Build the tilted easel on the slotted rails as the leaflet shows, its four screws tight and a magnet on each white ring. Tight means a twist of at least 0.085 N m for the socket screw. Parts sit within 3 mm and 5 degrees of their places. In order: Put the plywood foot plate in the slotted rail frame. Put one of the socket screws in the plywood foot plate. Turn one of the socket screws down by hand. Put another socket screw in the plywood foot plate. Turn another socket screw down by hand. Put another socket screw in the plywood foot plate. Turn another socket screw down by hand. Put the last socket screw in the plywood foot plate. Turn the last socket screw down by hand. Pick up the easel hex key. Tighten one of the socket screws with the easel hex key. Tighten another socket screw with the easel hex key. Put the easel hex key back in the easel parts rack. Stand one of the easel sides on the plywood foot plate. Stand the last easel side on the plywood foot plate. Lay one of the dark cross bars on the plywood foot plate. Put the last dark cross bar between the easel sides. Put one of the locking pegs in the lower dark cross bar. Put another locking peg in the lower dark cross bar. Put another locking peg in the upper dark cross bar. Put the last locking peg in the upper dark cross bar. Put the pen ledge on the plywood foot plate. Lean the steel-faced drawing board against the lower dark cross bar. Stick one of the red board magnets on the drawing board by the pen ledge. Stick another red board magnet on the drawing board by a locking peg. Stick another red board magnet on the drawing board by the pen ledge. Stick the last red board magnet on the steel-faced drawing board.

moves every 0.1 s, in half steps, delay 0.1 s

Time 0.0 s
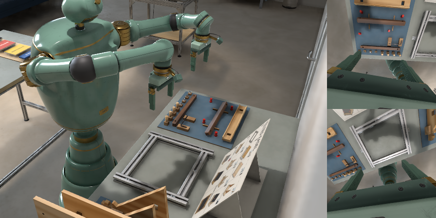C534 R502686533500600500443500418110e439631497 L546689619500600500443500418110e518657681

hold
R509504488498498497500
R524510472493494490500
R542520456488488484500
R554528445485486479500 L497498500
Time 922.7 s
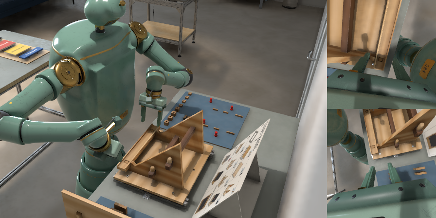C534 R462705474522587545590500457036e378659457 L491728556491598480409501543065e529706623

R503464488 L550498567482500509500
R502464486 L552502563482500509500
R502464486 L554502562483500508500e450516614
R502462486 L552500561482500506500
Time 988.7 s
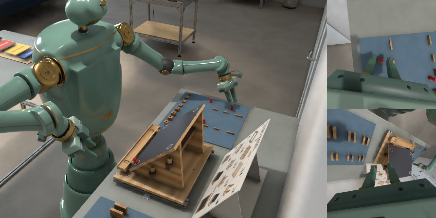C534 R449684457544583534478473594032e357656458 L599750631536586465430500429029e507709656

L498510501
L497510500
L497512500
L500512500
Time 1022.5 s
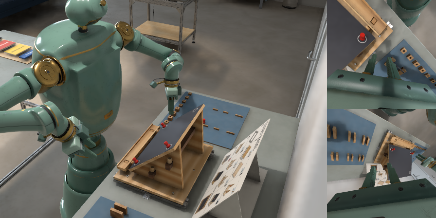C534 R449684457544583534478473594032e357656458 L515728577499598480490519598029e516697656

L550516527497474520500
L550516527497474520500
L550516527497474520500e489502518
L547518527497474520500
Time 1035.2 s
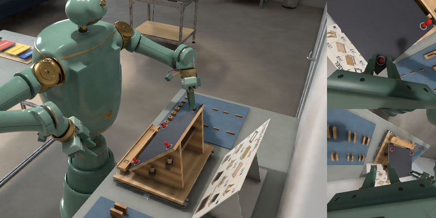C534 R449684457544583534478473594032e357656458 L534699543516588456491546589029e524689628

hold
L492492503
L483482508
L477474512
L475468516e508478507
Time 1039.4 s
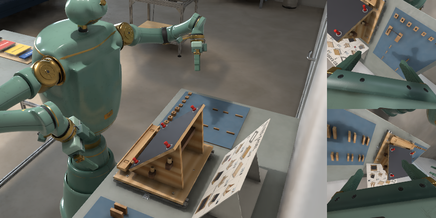C534 R449684457544583534478473594110e357655458 L544691610504588453514546588110e505679686

done
